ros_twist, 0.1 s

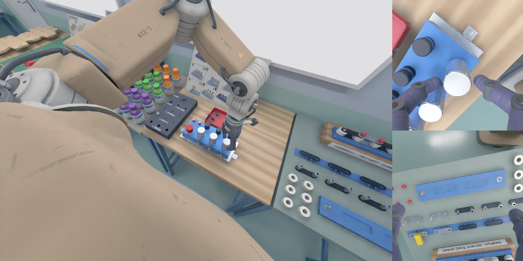R 452 -433 274, 0 0 -100, 0 100 0, 126, tips 0 -74 146, 0 74 147. L 369 163 72, 0 0 -100, -60 -80 0, 40, tips 0 29 146, 0 -28 147. Base. Head 44 55. Camera 69 49 580, 41 40 -82, 70 -72 0

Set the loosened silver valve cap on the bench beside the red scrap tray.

right_twist: {linear: {x: 0.000, y: 0.000, z: 0.000}, angular: {x: 0.00, y: 0.00, z: 0.00}}
right_gripper: {position: 0.126}
right_thumb: {thumb_x: 0.000, thumb_y: 0.000, thumb_z: 0.000}
right_index: {index_x: 0.000, index_y: 0.000, index_z: 0.000}
left_twist: {linear: {x: 0.000, y: 0.000, z: 0.000}, angular: {x: 0.00, y: 0.00, z: 0.00}}
left_gripper: {position: 0.032}
left_thumb: {thumb_x: 0.000, thumb_y: -0.060, thumb_z: 0.000}
left_index: {index_x: 0.000, index_y: 0.052, index_z: 0.000}
cmd_vel: {linear: {x: 0.000, y: 0.000}, angular: {z: 0.00}}
head: {pan: 0.00, tilt: 0.00}
